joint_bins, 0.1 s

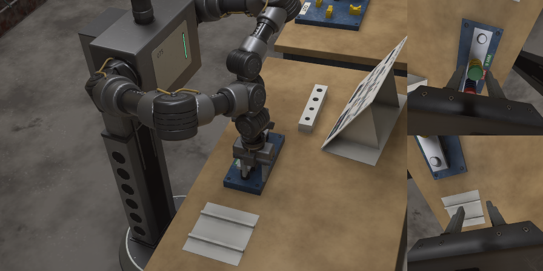R joints 111 26 -114 109 -70 13 -104, 501 -199 181, 0 0 -100, 100 8 0, 50. L joints 109 -6 -111 107 -63 11 117, 410 -23 149, 0 0 -100, -100 -8 0, 48. Torso joints 795. Base. Camera 967 -1171 1304, -41 63 -66, 88 47 -10

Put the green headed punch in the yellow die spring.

128 128 128 128 128 128 128 116 129 128 129 129 128 129 128 112 128 128 128 128
